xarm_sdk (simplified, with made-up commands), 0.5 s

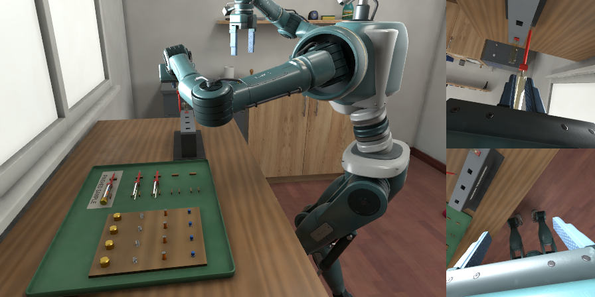R 417 -2 331, 0 0 -100, 0 -100 0, 110. L 561 192 227, 55 -64 -53, 75 66 -1, 17. Base. Camera -187 1048 442, 51 -77 -38, -84 -55 0
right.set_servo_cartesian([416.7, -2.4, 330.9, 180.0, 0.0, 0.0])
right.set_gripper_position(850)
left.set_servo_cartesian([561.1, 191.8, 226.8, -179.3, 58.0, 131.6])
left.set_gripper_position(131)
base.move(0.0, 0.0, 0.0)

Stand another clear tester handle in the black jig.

right.set_servo_cartesian([416.6, -2.5, 330.9, 180.0, 0.0, 0.0])
left.set_servo_cartesian([572.1, 174.1, 225.9, -180.2, 59.9, 127.7])
left.set_gripper_position(0)
